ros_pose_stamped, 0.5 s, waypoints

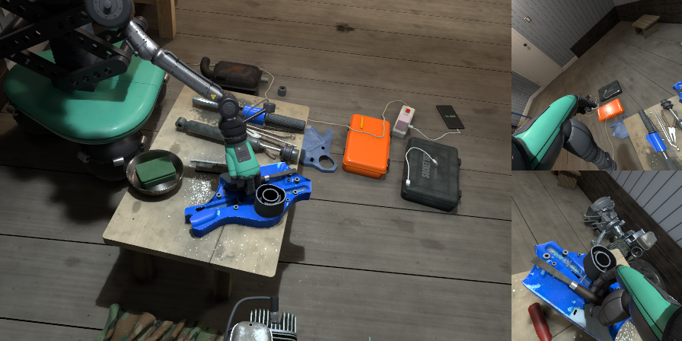R 580 -457 51, 2 15 -99, 47 -88 -13, 16, tips 15 31 124, 23 63 125, 6 63 125, -10 43 56, -22 42 51. L 592 -76 426, 0 0 -100, -100 0 0, 96, tips 15 12 123, 21 -106 124, 4 -106 125, -13 -107 122, -28 -104 102. Camera 590 -1219 929, 1 68 -74, 99 8 8
right_pose: {position: {x: 0.5796, y: -0.4570, z: 0.0508}, orientation: {x: -0.968, y: -0.238, z: -0.028, w: 0.073}}
right_gripper: {position: 0.0165}
right_thumb: {thumb_x: 0.0151, thumb_y: 0.0312, thumb_z: 0.1240}
right_index: {index_x: 0.0233, index_y: 0.0625, index_z: 0.1247}
right_middle: {middle_x: 0.0059, middle_y: 0.0628, middle_z: 0.1248}
right_ring: {ring_x: -0.0100, ring_y: 0.0432, ring_z: 0.0558}
right_little: {little_x: -0.0220, little_y: 0.0420, little_z: 0.0508}
left_pose: {position: {x: 0.5918, y: -0.0762, z: 0.4262}, orientation: {x: 0.707, y: -0.707, z: 0.000, w: 0.000}}
left_gripper: {position: 0.0960}
left_thumb: {thumb_x: 0.0150, thumb_y: 0.0120, thumb_z: 0.1231}
left_index: {index_x: 0.0211, index_y: -0.1057, index_z: 0.1242}
left_middle: {middle_x: 0.0040, middle_y: -0.1062, middle_z: 0.1253}
left_ring: {ring_x: -0.0125, ring_y: -0.1069, ring_z: 0.1215}
left_little: {little_x: -0.0281, little_y: -0.1044, little_z: 0.1022}

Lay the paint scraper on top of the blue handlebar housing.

right_pose: {position: {x: 0.5790, y: -0.4572, z: 0.0511}, orientation: {x: -0.968, y: -0.238, z: -0.027, w: 0.074}}
right_gripper: {position: 0.0221}
right_thumb: {thumb_x: 0.0149, thumb_y: 0.0287, thumb_z: 0.1241}
right_index: {index_x: 0.0233, index_y: 0.0649, index_z: 0.1244}
right_middle: {middle_x: 0.0060, middle_y: 0.0653, middle_z: 0.1248}
right_ring: {ring_x: -0.0101, ring_y: 0.0434, ring_z: 0.0557}
right_little: {little_x: -0.0216, little_y: 0.0420, little_z: 0.0507}
left_pose: {position: {x: 0.5914, y: -0.0762, z: 0.4260}, orientation: {x: 0.707, y: -0.707, z: 0.000, w: 0.000}}
